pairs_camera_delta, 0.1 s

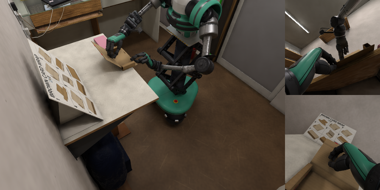R -169 -226 1066, -22 93 30, -65 9 -76, 6, tips 15 36 125, 24 58 125, 7 58 125, -10 41 66, -22 39 59. L -60 -216 1154, -88 31 -35, -9 62 78, 0, tips 16 -43 124, 24 -52 126, 7 -54 124, -10 -43 56, -22 -42 50. Base. Camera 1694, -1 -64 -77

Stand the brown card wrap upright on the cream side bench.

R: position x=+4 y=+11 z=+17 rotation rx=+3.5 ry=+1.4 rz=-2.4 grip=+1 thumb thumb_x=+0 thumb_y=+0 thumb_z=+0 index index_x=+0 index_y=+0 index_z=+0 middle middle_x=-1 middle_y=+0 middle_z=+1 ring ring_x=+0 ring_y=+0 ring_z=+0 little little_x=+0 little_y=+0 little_z=+0 | L: position x=+0 y=+0 z=+1 rotation rx=+0.1 ry=+0.1 rz=-0.1 thumb thumb_x=+3 thumb_y=-29 thumb_z=-15 index index_x=-5 index_y=+17 index_z=-8 middle middle_x=-2 middle_y=+12 middle_z=-7 ring ring_x=+0 ring_y=+0 ring_z=+0 little little_x=+1 little_y=+0 little_z=+0 | base forward=+0 left=+0 turn_left=+0.0
